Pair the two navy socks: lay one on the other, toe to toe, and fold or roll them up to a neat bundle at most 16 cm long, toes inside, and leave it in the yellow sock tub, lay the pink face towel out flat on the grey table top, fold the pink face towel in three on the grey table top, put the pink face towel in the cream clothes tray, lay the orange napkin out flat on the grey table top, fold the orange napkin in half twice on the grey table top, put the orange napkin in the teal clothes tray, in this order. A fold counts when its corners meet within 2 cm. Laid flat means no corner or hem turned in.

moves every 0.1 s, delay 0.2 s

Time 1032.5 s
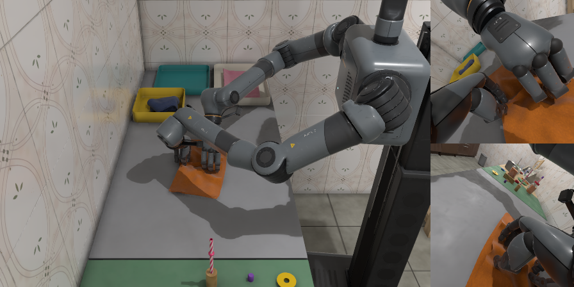C535 R498728535499600501490501400019t518535621i526570623m506570623r485569621e564664616 L472728537500600501490501400000t517457621i524444624m506443624r487447621e535669460

Rt499497502m500498501r500497500
R499498500500501500500t499495502i500501501m500499501r500497500
R501494499500502501500t499495502r500497500
R503492500500504502500m500499500r500497500
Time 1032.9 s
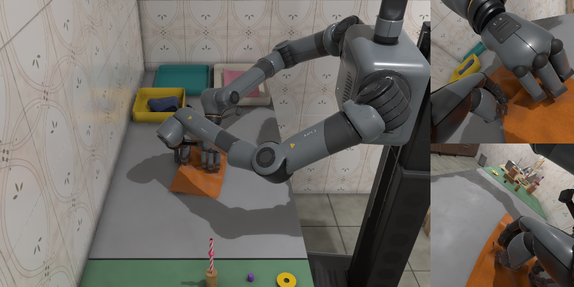C535 R498727535499600501489501401018t517533622i526569624m506567624r486566621e564663617 L472728537500600501490501400000t517457621i524444624m506443624r487447621e535669460

R504492502500505502500t500488501i500504500m500505500r499507500
R499501500500500500500t500489501 L499501500500500500500
hold
hold
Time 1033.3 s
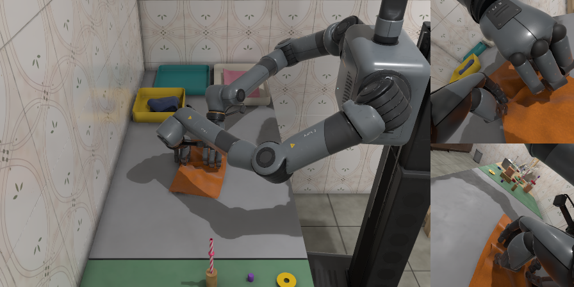C535 R499726535498600501487500401033t517523623i526572624m506571624r485572621e566663619 L472728538500600501490501401000t517458621i524444624m506443624r487447621e535669460

Lr500501500
hold
hold
L500501500
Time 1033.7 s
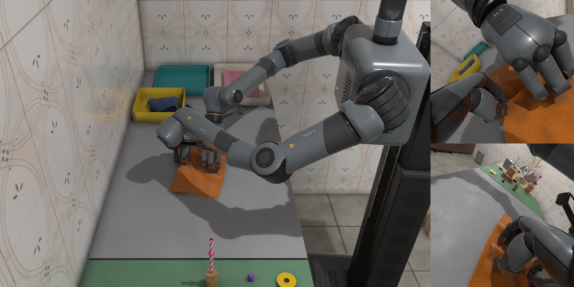C535 R499726535498600501487500401035t517521623i526573624m506572624r485573621e565663618 L471728538500600501490501400000t517458621i524444624m506443624r487448621e535669460

R500502500
R500503500
R500504500
R500504500
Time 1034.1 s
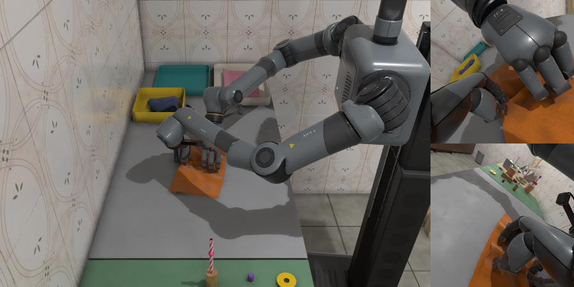C535 R499727535498600501487500401035t517521623i526573624m506572624r485573621e565663618 L471728538500600501490501400000t517458621i524444624m506443624r487448621e535669460

R500504500
R500503500
hold
hold
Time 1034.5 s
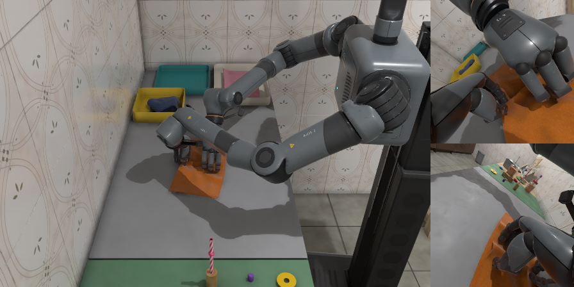C535 R499728535498600501487500401035t517521623i526573624m506572624r485573621e565664617 L471728538500600501490501400000t517458621i524444624m506443624r487448621e535669460

hold
R500503500i500500501
hold
hold
R500504501t500501500
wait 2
R500498500
R500496501
R500494501i500501500
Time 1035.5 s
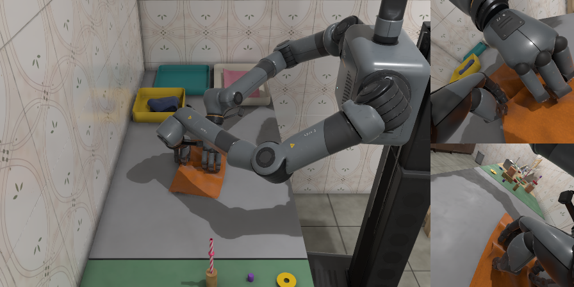C535 R499728535498600500487500401035t517520623i526572625m506572624r485573621e565664618 L472728538500600501490501401000t517458621i524444624m506443624r487448621e535669460

R502494501500502501500
R507496501500504502500
R511499502500505502500
R512501503500504502500
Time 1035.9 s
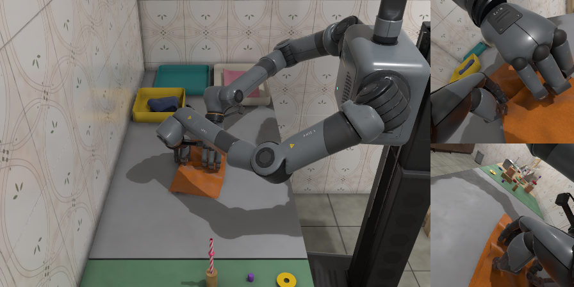C535 R500725535497600501485500401035t517521623i526573625m506572624r485573621e567663619 L471728538500600501490501401000t517458621i524444624m506443624r487448621e535669460

R510503502500503502500
R507505501500502502500
R505506501
R502505500500501501500
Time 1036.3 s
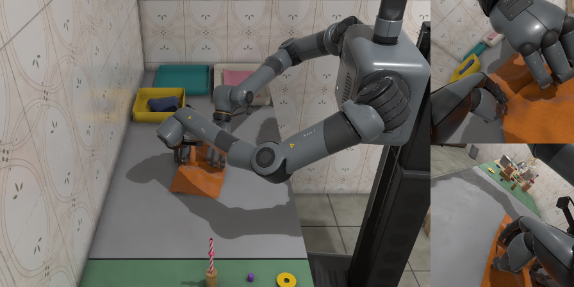C535 R504726536494600501479500402035t517521623i526573625m506572624r485573621e572664622 L471728538500600501490501401000t517458621i524444624m506443624r487448621e535669460

R500502500
hold
hold
hold
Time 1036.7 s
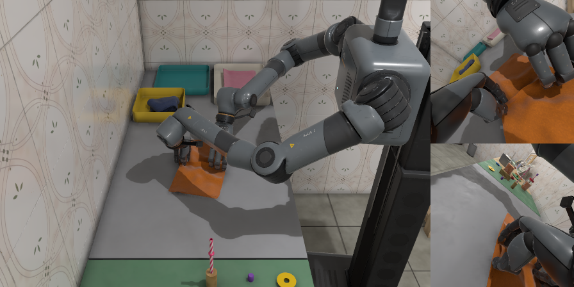C535 R505728536493600501478499402035t517521623i526573625m506572624r485573621e573664623 L471728538500600501490501401000t517458621i524444624m506443624r487448621e535669460

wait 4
R501500500
R501501500
R501501500
hold
hold
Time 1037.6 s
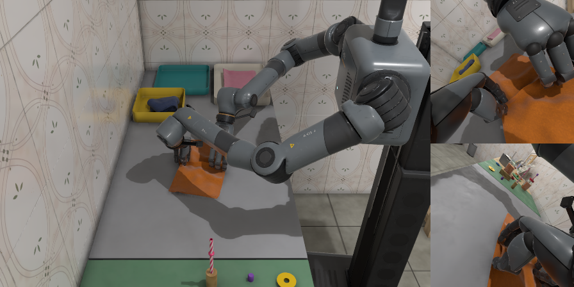C535 R505728536493600501478499402035t517521623i526573625m506572624r485573621e573664623 L471728538500600501490501401000t517458621i524444624m506443624r487448621e535669460

hold
R500501500
R500502500
R500503500
R500504500i500499499
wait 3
Ri500501501
hold
hold
Rt500505500i500496500m500496500r500495500
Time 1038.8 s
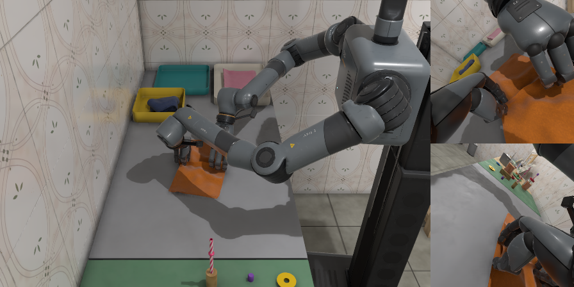C535 R505728536492600501478500402035t517521623i526572625m506572624r485573621e573665623 L472728538500600501490501401000t517458621i524444624m506443624r487448621e535669460

R500504500i500495500
R499504499m500496500
Rt501504499i500497499m500499500r500495500
R500504500t502515497i499492498m500497499r500495500
Rt503523493i499487496m500494498
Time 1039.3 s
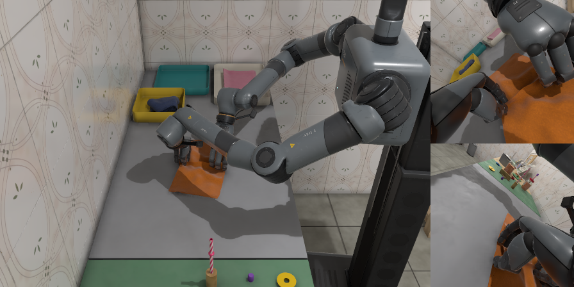C535 R505728536492600501478499402028t516524623i525568625m506568624r486568621e573665622 L472728538500600501490501401000t517458621i524444624m506443624r487448621e535669460

Rt502519495i499490498
R500503500t501508498m500496500r500497500
Rt499497502i500500501m500499501r500496500
R500502500t500500501i500498501m500498501
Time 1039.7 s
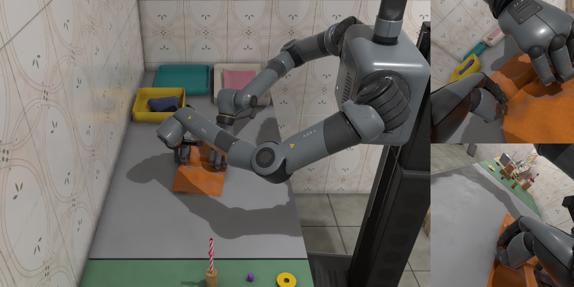C535 R505729536493600501478499402001t518543619i525558622m506563622r486563621e573665622 L471728538500600501490501401000t517458621i524444624m506443624r487448621e535669460

Rt501510497i499493498m500495499r500497500
R500503499t501512496i499493498m500495499r500497500
R500504499t501509497m500496499r500496500
R500504499t501506498i500495499
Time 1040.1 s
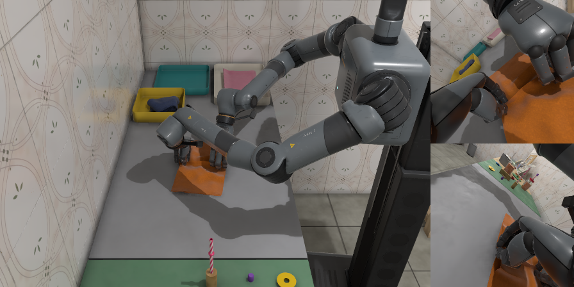C535 R505729535492600501478499402000t517542620i524556623m506559623r486559621e573665622 L472728538500600501490501400000t517458621i524444624m506443624r487448621e535669460

Rt501502500i500497500m500499500
Rt501500500i500499500r500498500
Rt501498501i500500501m500500501
Rt501497502i500501501
Rt501499501i500501501
Rt502510497i500496499m500497499r500499500
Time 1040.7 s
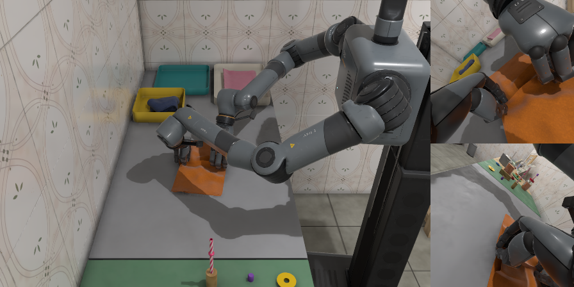C535 R505728535492600501478499402000t517540622i524554623m506558624r487555621e573665622 L472728538500600501490501401000t517458621i524444624m506443624r487448621e535669460

R500504500t503520492i499490496m500494498r500498500
Rt503522490i499488495m500493497
Rt504522490i499488495
R500504500i499488495m500493497r500499500
Rr500499500
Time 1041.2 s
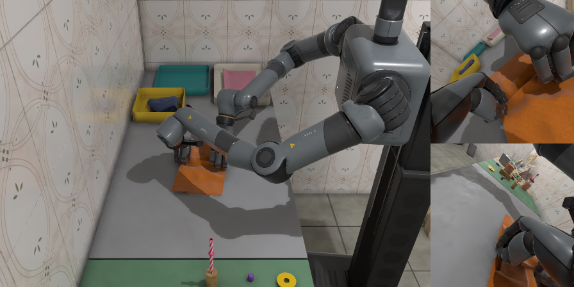C535 R505729535492600501478499402000t516545620i524550622m506557623r487553621e572665622 L472728538500600501490501401000t517458621i524444624m506443624r487448621e535669460

R500504501
Rm500492497r500499500
hold
hold
Ri499491496
Rt504519491
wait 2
R500500501i499490496r500499500
R500499501
R500498500m500491497
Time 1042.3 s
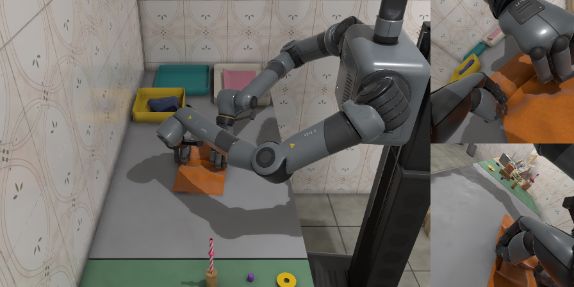C535 R505728535492600501478499402000t516546620i524550622m506557624r487552621e572665622 L472728538500600501490501401000t517458621i524444624m506443624r487448621e535669460

R500495500t504519491r500499499
R500493500i499490495
R499493500m500490496r500498500
hold
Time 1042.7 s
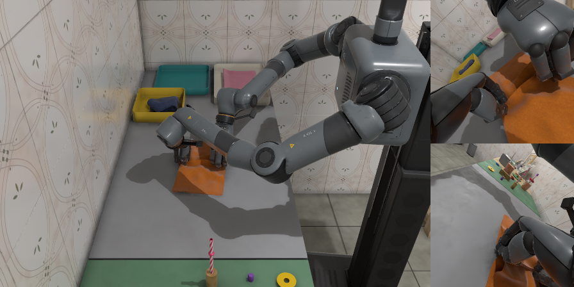C535 R505727535493600501478500402000t516547620i524549622m506557625r487551621e572665622 L471728538500600501490501401000t517458621i524444624m506443624r487448621e535669460

Rt504519490i499489495
R500500500
hold
hold
Rt504520490
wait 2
Rt504514493i500494497m500493497r500502500
Rt502496500i501508501m500504499r499511501
Rt501478503i502522502m500515500r498521501
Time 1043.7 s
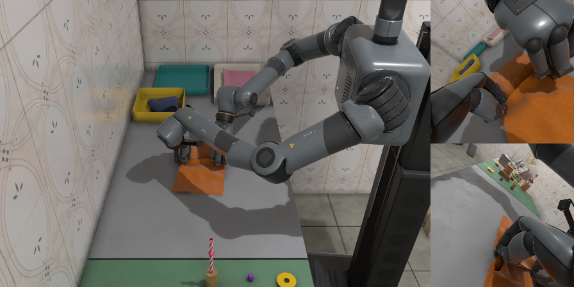C535 R505726535493600501478499402000t516546621i524549623m506557625r487551621e572664622 L471728538500600501490501401000t517458621i524444624m506443624r487448621e535669460

Rt500472504m500513500r498523499
Rt500475502i502521501m500515500r498517499
Rt500487500i501511500r499508499
Ri501505500m500505500
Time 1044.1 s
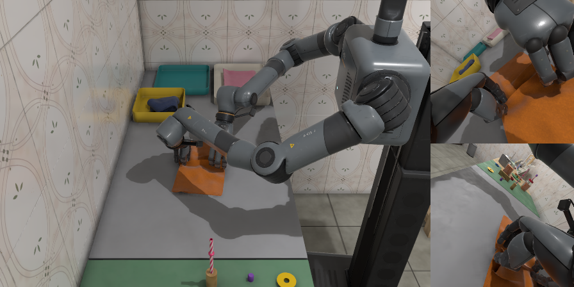C535 R505726535493600501478499402037t517520624i526573625m506573624r485575621e572664622 L471728538500600501490501401000t517458621i524444624m506443624r487448621e535669460

hold
hold
hold
hold
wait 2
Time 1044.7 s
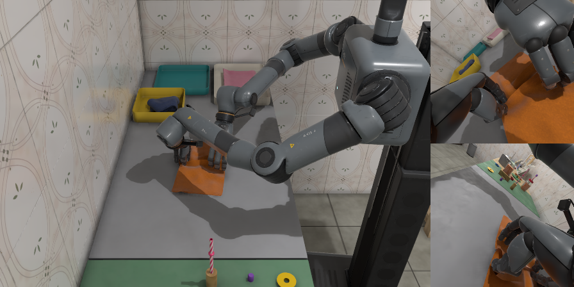C535 R505726535493600501478499402042t517517623i526576625m506576624r485576621e572664622 L471728538500600501490501401000t517458621i524444624m506443624r487448621e535669460

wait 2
R495500500501497498500
R491499499501494496500
R489499499500494495500
R491500500500494496500
R494502500500495497500
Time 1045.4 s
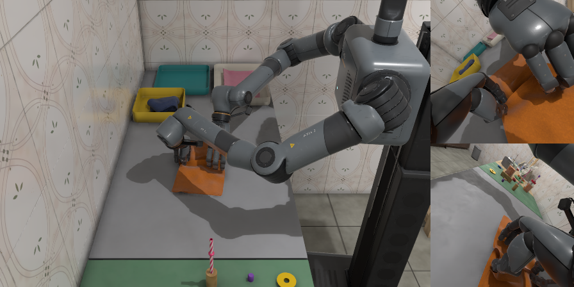C535 R502726535497600502485501401042t517517623i526576625m506576624r485576621e567663620 L471728538500600501490501401000t517458621i524444624m506443624r487448621e535669460

R496504500500496499500
R497503499
R499502500
hold
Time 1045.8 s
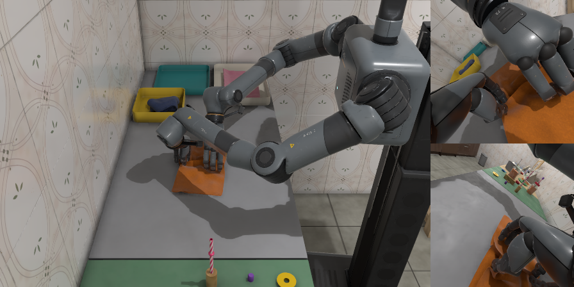C535 R500727534499600501491501400042t517517623i526576625m506576624r485576621e565663617 L471728538500600501490501401000t517458621i524444624m506443624r487448621e535669460

hold
Rr500499500
R501500499t500506500i499494500m500494500r501494500
R502500499t500512500i499489500m500488500r501488500
R502501499i499488500m500488500r501489500
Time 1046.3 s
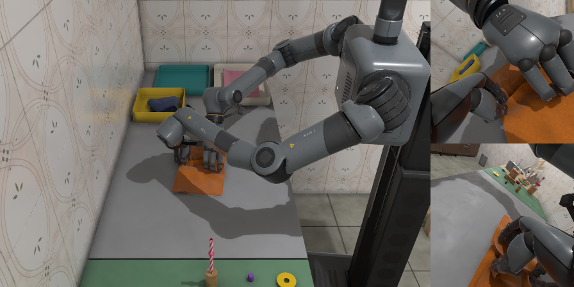C535 R501727534499600501490501400037t517520623i526573625m506573625r485573621e565663617 L471728538500600501490501401000t517458621i524444624m506443624r487448621e535669460

R502501499t500504500i500497500m500499500r500495500
R503500499499501500500t501514496i499492497m500496498r500495500
R503500499t500501500i500498500m500498500r500499500
Rt500501501
